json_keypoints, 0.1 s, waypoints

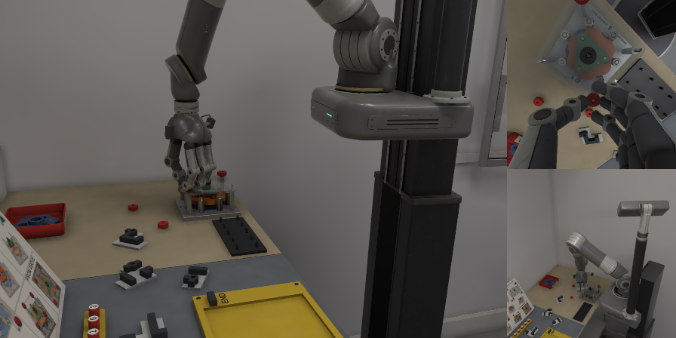R 467 -86 97, 1 0 -100, -69 73 -1, 17, tips 0 -17 174, 30 9 176, 0 23 179, -30 11 176. Base. Camera 500 1082 467, -16 -95 -28, -99 16 2
{"arm": {"points": [466.5, -85.3, 217.2, 480.1, -99.1, 97.3, 454.5, -72.2, 97.1], "thumb": [0.0, -16.9, 174.2], "index": [30.3, 9.3, 175.6], "middle": [0.0, 23.5, 179.5], "ring": [-30.3, 10.6, 175.6]}, "base": [0.0, 0.0, 0.000]}

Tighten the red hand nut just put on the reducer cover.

{"arm": {"points": [465.8, -85.8, 215.1, 472.5, -94.3, 95.1, 459.3, -76.4, 95.2], "thumb": [0.0, -13.9, 173.7], "index": [30.3, 9.2, 175.6], "middle": [0.0, 18.6, 179.0], "ring": [-30.3, 9.6, 175.6]}, "base": [0.3, -0.1, 0.000]}
